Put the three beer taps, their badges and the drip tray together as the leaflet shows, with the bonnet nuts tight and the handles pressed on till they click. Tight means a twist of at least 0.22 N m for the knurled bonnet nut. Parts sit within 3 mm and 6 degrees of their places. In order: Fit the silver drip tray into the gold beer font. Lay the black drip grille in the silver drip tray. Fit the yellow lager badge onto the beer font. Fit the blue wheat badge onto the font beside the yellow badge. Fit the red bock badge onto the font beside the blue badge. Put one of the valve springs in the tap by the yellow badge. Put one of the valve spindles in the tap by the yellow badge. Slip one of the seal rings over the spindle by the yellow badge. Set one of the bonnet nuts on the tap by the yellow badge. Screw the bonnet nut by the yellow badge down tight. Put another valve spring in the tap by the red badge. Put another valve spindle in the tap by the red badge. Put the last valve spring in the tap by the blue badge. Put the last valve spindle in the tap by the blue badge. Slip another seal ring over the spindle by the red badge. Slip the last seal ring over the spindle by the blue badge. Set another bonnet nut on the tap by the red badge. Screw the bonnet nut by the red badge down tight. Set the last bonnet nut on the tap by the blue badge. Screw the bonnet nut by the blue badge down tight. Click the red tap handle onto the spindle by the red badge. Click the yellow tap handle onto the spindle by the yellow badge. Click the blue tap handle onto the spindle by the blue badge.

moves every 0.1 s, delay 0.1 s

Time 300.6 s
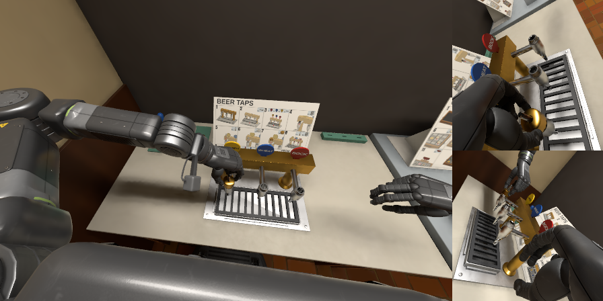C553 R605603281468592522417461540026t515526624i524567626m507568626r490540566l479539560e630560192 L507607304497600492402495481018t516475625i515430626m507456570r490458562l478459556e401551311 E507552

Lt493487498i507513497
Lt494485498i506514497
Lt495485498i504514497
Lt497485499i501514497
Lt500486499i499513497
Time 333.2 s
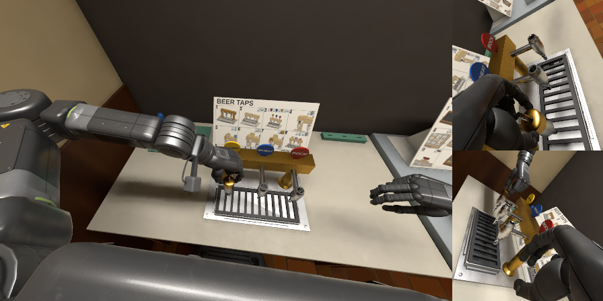C553 R605603281468592522417461540026t515526624i524567626m507568626r490540566l479539560e630560192 L507608304497600492402495481017t509475624i520431626m507456569r490459562l479460556e401552311 E507552

Lt496485499i505514498
Lt498485499i502514497
Lt500486499i499513497
Lt495499500i503501500
Lt494502500i504498500
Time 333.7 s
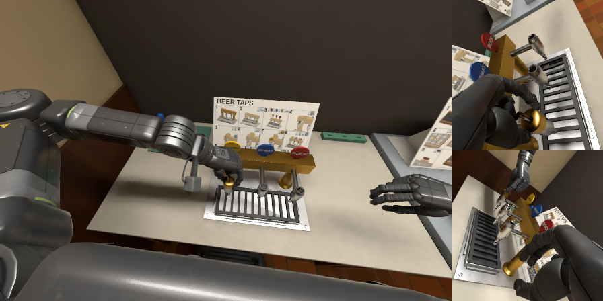C553 R605603281468592522417461540026t515526624i524567626m507568626r490540566l479539560e630560192 L507608304497600492402495481007t498468624i531437626m507456569r490459562l479460556e401552311 E507552

Lt498504500i503497500
Lt506508500i496493500
Lt515510500i487491500
Lt519509500i481492500
Lt515504500i485497500
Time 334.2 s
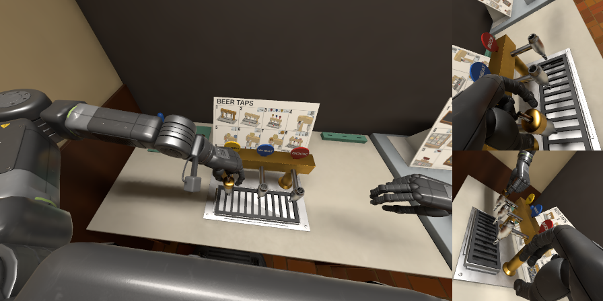C553 R605603281468592522417461540026t515526624i524567626m507568626r490540566l479539560e630560192 L507608304497600492402495481021t505477625i525428626m507456569r490459562l479460556e401552311 E507552

Lt509497499i493504499
Lt503490498i499510498
Lt501487498i501513498
Lt498489498
Lt497490498i502511498
L499500501t496490498i504511498
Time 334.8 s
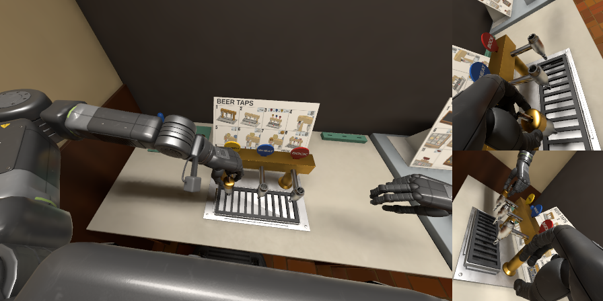C553 R605603281468592522417461540026t515526624i524567626m507568626r490540566l479539560e630560192 L507608304497600492402495481018t516476624i514430626m507456569r490459562l479460556e401552311 E507552

Lt494489498i506512498
Lt493487498i507512497
Lt493486498i506513497
Lt495485498i505514497
Lt496485499i503515498
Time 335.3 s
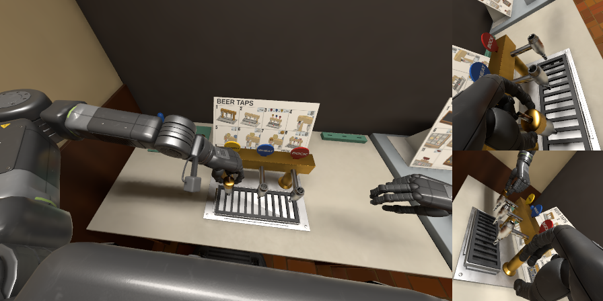C553 R605603281468592522417461540026t515526624i524567626m507568626r490540566l479539560e630560192 L507608304497600492402495481016t507474624i524432626m507456569r490459562l479460556e401552311 E507552

Lt499485499
Lt495497500i503503500
Lt495501500i504499500
Lt496503500i504498499
Lt502506500i499494499
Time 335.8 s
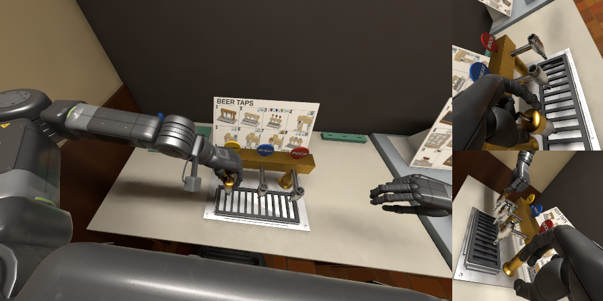C553 R605603281468592522417461540026t515526624i524567626m507568626r490540566l479539560e630560192 L507608304497600492402495481008t496469624i533437626m507456569r490459562l479460556e401552311 E507552

Lt511509500i490491500
Lt518510500i482491500
Lt519507499i483494500
Lt512500499i490501500
Lt505493499i497508500
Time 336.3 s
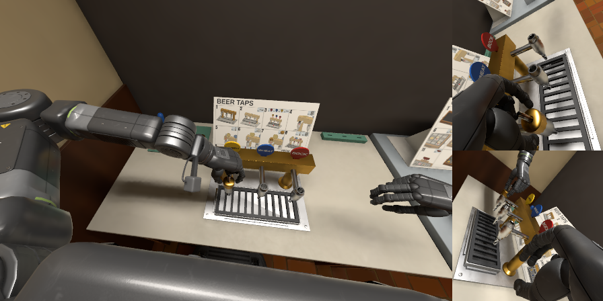C553 R605603281468592522417461540026t515526624i524567626m507568626r490540566l479539560e630560192 L507608304497600492402495481024t512480624i518426626m507456569r490459562l479460556e401552311 E507552

Lt501488498i501513498
Lt498489498i502512498
Lt497490499
Lt496490499i503511498
Lt494489498i504511497
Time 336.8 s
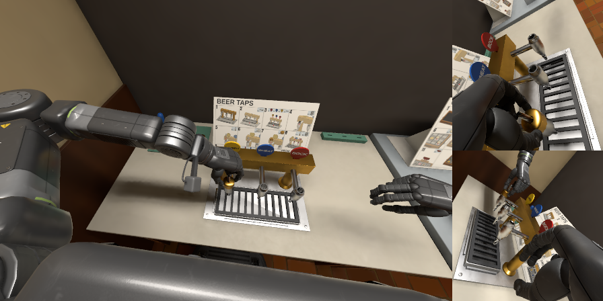C553 R605603281468592522417461540026t515526624i524567626m507568626r490540566l479539560e630560192 L507608304497600492402495481018t516476624i515430626m507456569r490459562l479460556e401552311 E507552

Lt494488498i506512497
Lt493487498i506513497
Lt494486498i506514497
Lt496485498i504515497
Lt497485499
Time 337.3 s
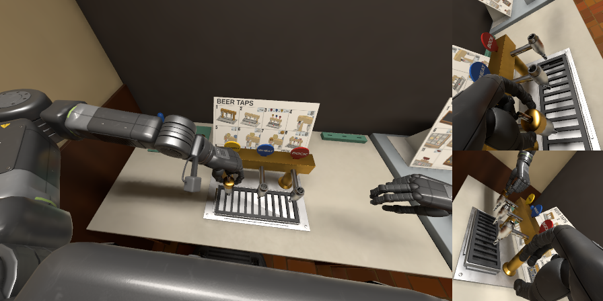C553 R605603281468592522417461540026t515526624i524567626m507568626r490540566l479539560e630560192 L507608304497600492402495480014t505473624i526432626m507456569r490459562l479460556e401552311 E507552

Lt494496500i504504500
Lt493498499i504501500
Lt494501499i504499500
Lt499503500i501496500
Lt507508500i493492500
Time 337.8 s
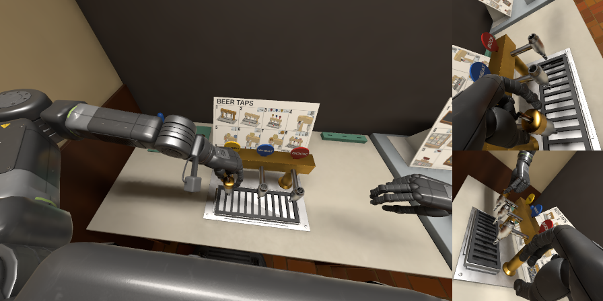C553 R605603281468592522417461540026t515526624i524567626m507568626r490540566l479539560e630560192 L507608304497600492402495481009t495470624i534436626m507456569r490459562l479460556e401552311 E507552

Lt516510500i485491500
Lt519508500i481493500
Lt514503500i487499500
Lt507495499i494505499
Lt503489498i500511498
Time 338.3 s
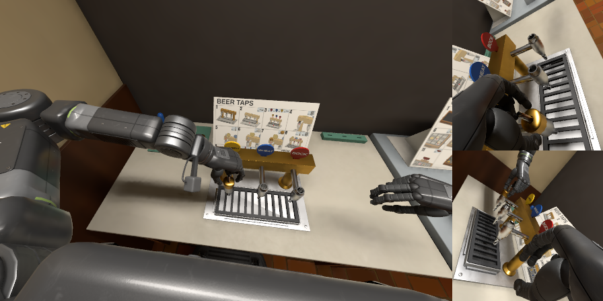C553 R605603281468592522417461540026t515526624i524567626m507568626r490540566l479539560e630560192 L507608304497600492402495481025t514480624i515426626m507456569r490459562l479460556e401552311 E507552

Lt501487498i502513498
Lt498490498
Lt496490498i502511498
Lt495489498i504511498
Lt494488498i506512497
Lt493487498i507513497
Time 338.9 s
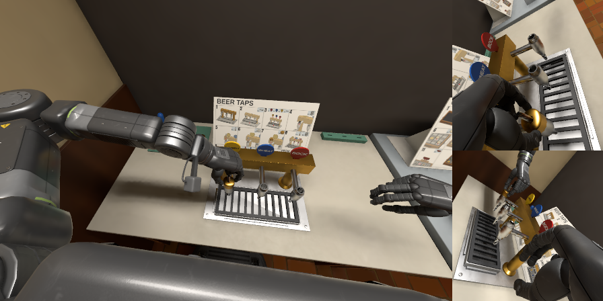C553 R605603281468592522417461540026t515526624i524567626m507568626r490540566l479539560e630560192 L507608304497600492402495480018t514476624i517430626m507456569r490459562l479460556e401552311 E507552

Lt492486498i506514497
Lt492485498i505514497
Lt494484498i503515497
Lt496484498
Lt491495499i504502500
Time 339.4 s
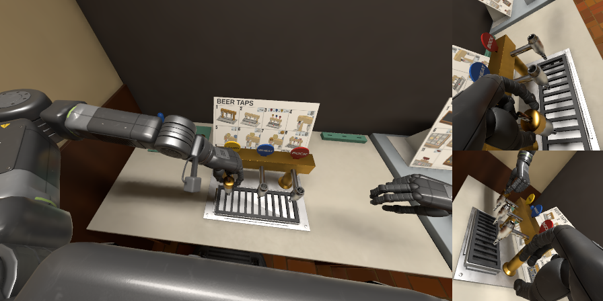C553 R605603281468592522417461540026t515526624i524567626m507568626r490540566l479539560e630560192 L507608304497600492402495480012t504473625i530436625m507456569r490459562l479460556e401552311 E507552

Lt491498499i505498501
Lt494501499i503497500
Lt503506500i497494500
Lt513509500i488491500
Lt520509500i482492500
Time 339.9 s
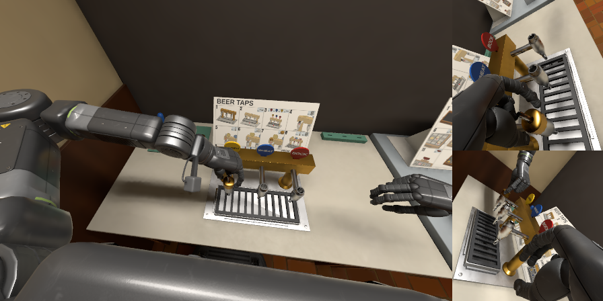C553 R605603281468592522417461540026t515526624i524567626m507568626r490540566l479539560e630560192 L507608304497600492402495481014t497473625i532432626m507456569r490459562l479460556e401552311 E507552

Lt517505499i484496500
Lt510499499i491502499
Lt504492499i498509499
Lt501488498i501513498
Lt498489498i502512498
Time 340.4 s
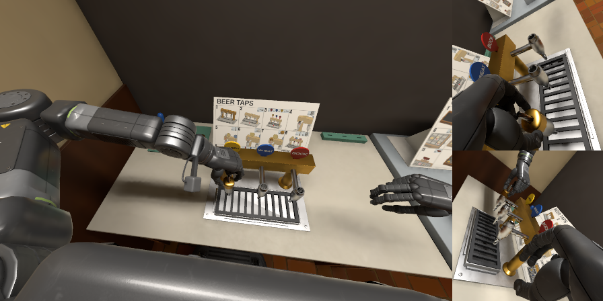C553 R605603281468592522417461540026t515526624i524567626m507568626r490540566l479539560e630560192 L507608304497600492402495481019t517476624i514429625m507456569r490459562l479460556e401552311 E507552

Lt497490498
Lt495490498i503511498
Lt494489498i505511498
Lt492488498i507512497
Lt491486498i507513497
Lt491485498i506514497
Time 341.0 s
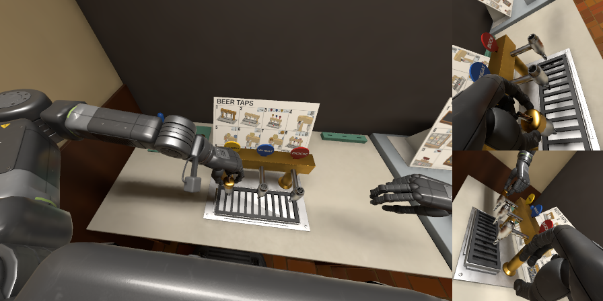C553 R605603281468592522417461540026t515526624i524567626m507568626r490540566l479539560e630560192 L507608304497600492402495480017t511475624i521431626m507456569r490459562l479460556e401552311 E507552

Lt494484499i504515498
Li502514498
Lt492495499i504503500
Lt492498499i504500500
Lt493500499i504498500
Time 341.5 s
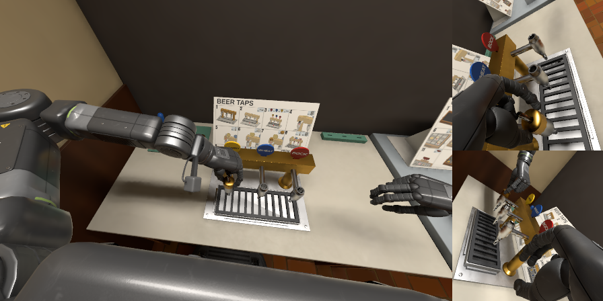C553 R605603281468592522417461540026t515526624i524567626m507568626r490540566l479539560e630560192 L507608304497600492402495480010t499471625i533436626m507456569r490459562l479460556e401552311 E507552

Lt499504500i499496500
L499499500t509508500i492492500
Lt517510500i483491500
Lt519507499i482493499
L499499501t513502499i488499499
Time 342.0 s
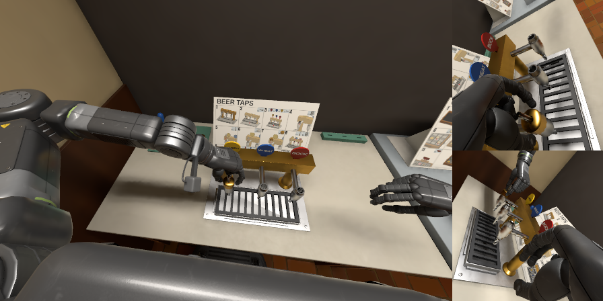C553 R605603281468592522417461540026t515526624i524567626m507568626r490540566l479539560e630560192 L507608304497600492402495481022t507478625i522427626m507456569r490459562l479460556e401552311 E507552

Lt507494499i496507499
Lt502489498i500512499
Lt501488498i502512499
Lt497490498i502511498
Lt496490498i503511498
Lt494489498i504511497
Lt493488498i506512497
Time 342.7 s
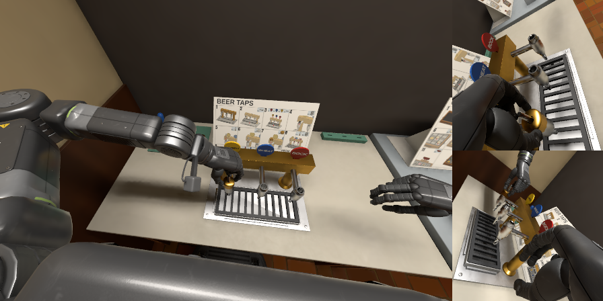C553 R605603281468592522417461540026t515526624i524567626m507568626r490540566l479539560e630560192 L507608304497600492402495481018t516476624i515430626m507456569r490459562l479460556e401552311 E507552

Lt491487498i507513497
Lt491485498i507514497
Lt491484498i505515497
Lt495484498i502515497
Li499513498
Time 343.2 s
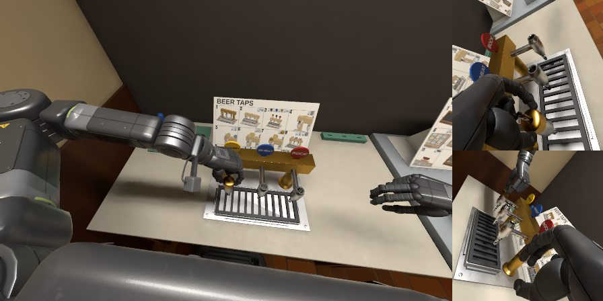C553 R605603281468592522417461540026t515526624i524567626m507568626r490540566l479539560e630560192 L507608304497600492402495480014t506473625i528434625m507456569r490459562l479460556e401552311 E507552

Lt491496499i504501500
Lt489498498i504497500
Lt494501499i503496500
Lt504507500i495492500
Lt514510500i486491500
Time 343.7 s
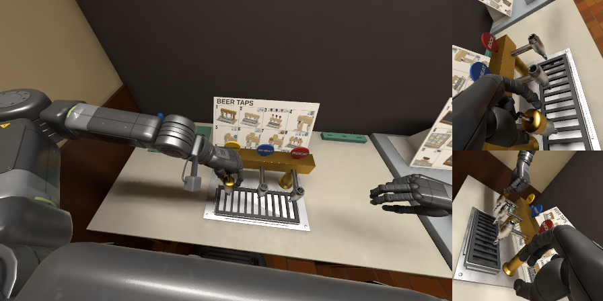C553 R605603281468592522417461540026t515526624i524567626m507568626r490540566l479539560e630560192 L507608304497600492402495480010t495470624i535435626m507456569r490459562l479460556e401552311 E507552

L499499500t519508500i481492500
Lt516504499i486497500
Lt509497499i493504500
Lt503491499i499510499
Lt501488498i501513498
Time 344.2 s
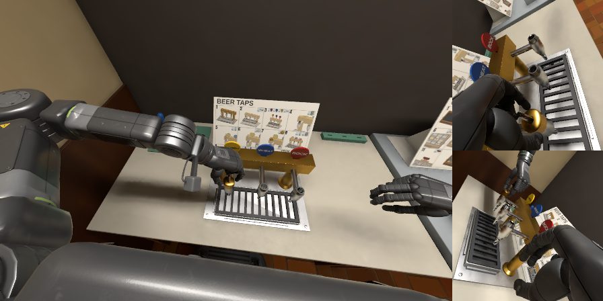C553 R605603281468592522417461540026t515526624i524567626m507568626r490540566l479539560e630560192 L507608304497600492402495481023t516479624i515427626m507456569r490459562l479460556e401552311 E507552

Lt498490498i502511498
Lt496490498i502511498
Lt495490498i504511497
Lt494489498i506512497
Lt492487498i507512497
Lt491486498i506513497
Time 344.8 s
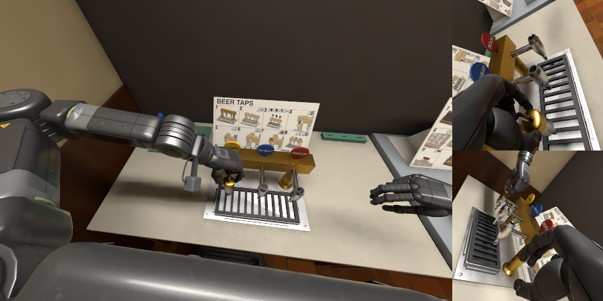C553 R605603281468592522417461540026t515526624i524567626m507568626r490540566l479539560e630560192 L507608304497600492402495480018t514476624i520431626m507456569r490459562l479460556e401552311 E507552

Lt491484498i505514497
Lt494484499i504515498
Lt496484498i501514498
Lt491495499i504503500
Lt490497498i504498500
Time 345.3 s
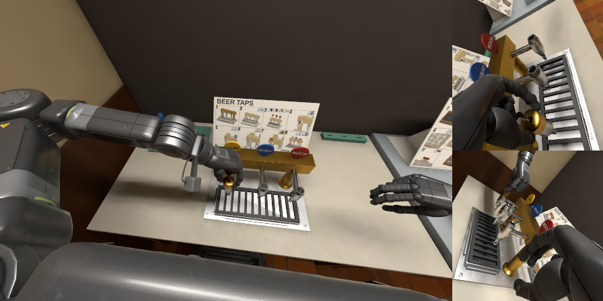C553 R605603281468592522417461540026t515526624i524567626m507568626r490540566l479539560e630560192 L507608304497600492402495480011t503472626i531438626m507456569r490459562l479460556e401552311 E507552

Lt493499499i504497500
Lt501505500i498494500
Lt511509500i490491500
Lt518509500i482491500
Lt518507499i483494500
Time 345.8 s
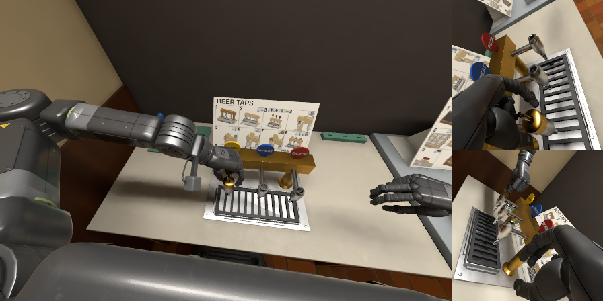C553 R605603281468592522417461540026t515526624i524567626m507568626r490540566l479539560e630560192 L507608304497600492402495481019t502476625i528429626m507456569r490459562l479460556e401552311 E507552

L499499501t512500499i490501500
Lt505493499i497508499
L499499501t501488498i501513498
Lt498489498i502512498
Lt497490498
Lt496490498i503511498
Lt494489498i504511497
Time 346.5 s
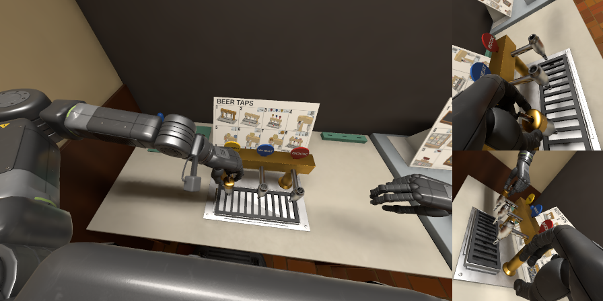C553 R605603281468592522417461540026t515526624i524567626m507568626r490540566l479539560e630560192 L507608304497600492402495480018t516476624i515430626m507456569r490459562l479460556e401552311 E507552

Lt493488498i506512497
Lt491487498i507513497
Lt491485498i507514497
Lt492484498i505515497
Lt495484498i502515497
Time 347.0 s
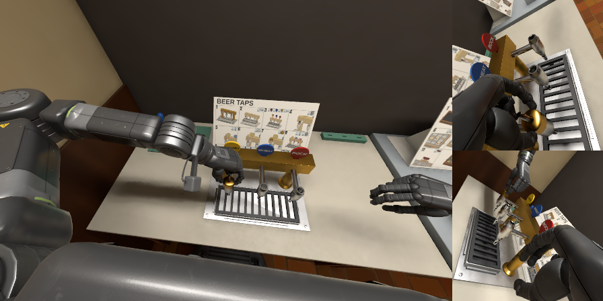C553 R605603281468592522417461540026t515526624i524567626m507568626r490540566l479539560e630560192 L507608304497600492402495480014t507474625i527434625m507456569r490459562l479460556e401552311 E507552

Lt491494499i504503500
Lt490496499i504500501
Lt491498499i504496501
Lt498503499i500495500
Lt507508500i493492500
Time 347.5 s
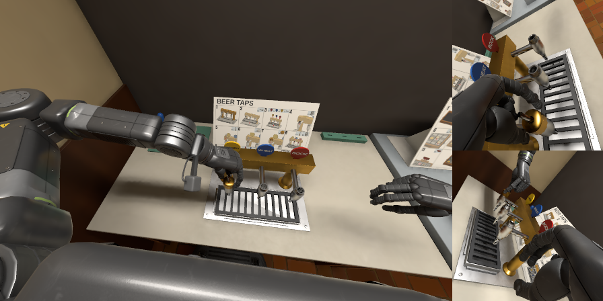C553 R605603281468592522417461540026t515526624i524567626m507568626r490540566l479539560e630560192 L507608304497600492402495481010t494470624i535436626m507456569r490459562l479460556e401552311 E507552

Lt516510500i485491500
Lt520508500i482493500
Lt515503499i487498499
Lt507496499i494505499
Lt502489499i500511499
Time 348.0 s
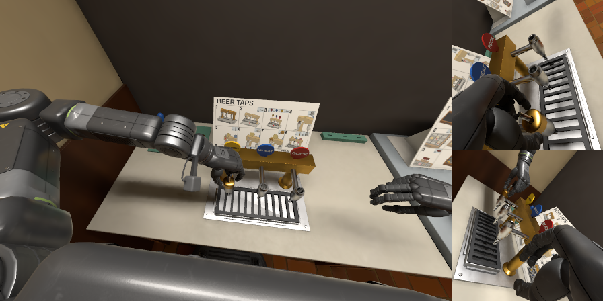C553 R605603281468592522417461540026t515526624i524567626m507568626r490540566l479539560e630560192 L507608304497600492402495481024t516479624i515426626m507456569r490459562l479460556e401552311 E507552

Lt500487498i501513498
Lt498490498i502511498
Lt496490498
Lt495490498i504511498
Lt493489498i506512498
Lt492487498i507513497
Lt491486498i507514497
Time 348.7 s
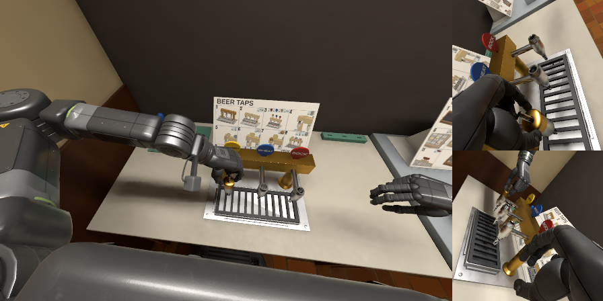C553 R605603281468592522417461540026t515526624i524567626m507568626r490540566l479539560e630560192 L507608304497600492402495480018t515476624i518430626m507456569r490459562l479460556e401552311 E507552

Lt491484498i505514497
Lt493483498i503515497
Lt496484498
Lt497489499i500508499
Lt493494499i502502500
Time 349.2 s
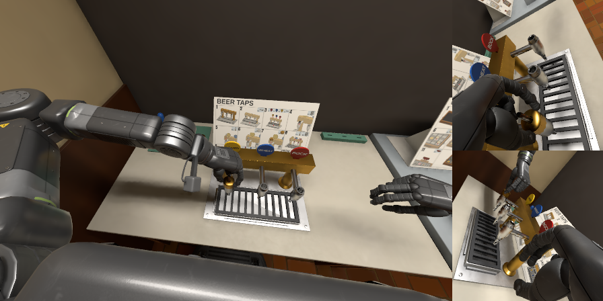C553 R605603281468592522417461540026t515526624i524567626m507568626r490540566l479539560e630560192 L507608304497600492402495480011t504473626i531438625m507456569r490459562l479460556e401552311 E507552

Lt490498498i504497500
Lt494501498i502495500
Lt503506499i496492500
Lt512510500i488491500
Lt517509500i483492500
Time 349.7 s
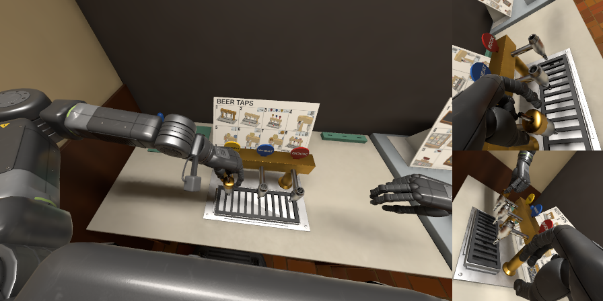C553 R605603281468592522417461540026t515526624i524567626m507568626r490540566l479539560e630560192 L507608304497600492402495481013t496472624i533433626m507456569r490459562l479460556e401552311 E507552

Lt499499500i501501500
Lt501500500i499500500m500500502r500500501
Lt507502500i494499500m499501505r500501503l500501503
hold
Lt507504500r500501503
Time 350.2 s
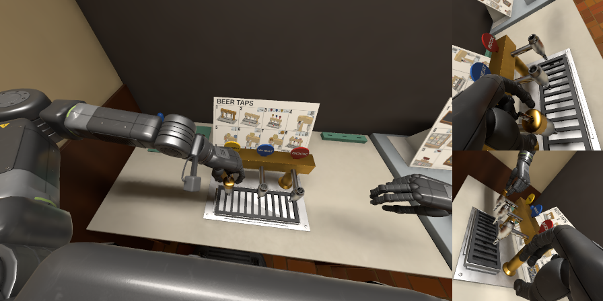C553 R605603281468592522417461540026t515526624i524567626m507568626r490540566l479539560e630560192 L507608304497600492402495481022t508478625i521427626m507456572r490459563l479460557e401552311 E507552

L499500501t502503500i498497500
L499501501r500500501
hold
L499501501
hold
